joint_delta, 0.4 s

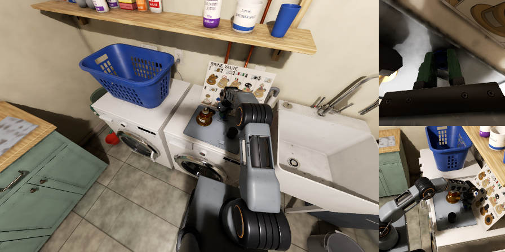R joints -15 61 60 0 58 -24, 639 152 30, 0 0 -100, 62 -78 0, 20. Torso joints 530. Base. Camera 10 190 698, 55 19 -81, 32 -95 0

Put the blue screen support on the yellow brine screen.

R472422518500565487496 B500500500
